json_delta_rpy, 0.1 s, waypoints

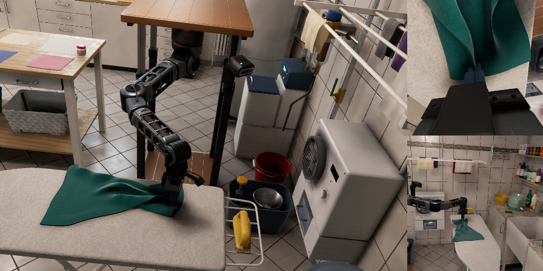R 967 33 900, 0 -1 -100, -99 13 0, 4. Camera 1822 78 1769, -83 3 -55, -4 99 11

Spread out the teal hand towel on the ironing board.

{"arm": {"position": {"x": 29.6, "y": 11.0, "z": 30.0}, "rotation": {"roll": -0.5, "pitch": -6.3, "yaw": 1.2}, "grip": 0.00}}
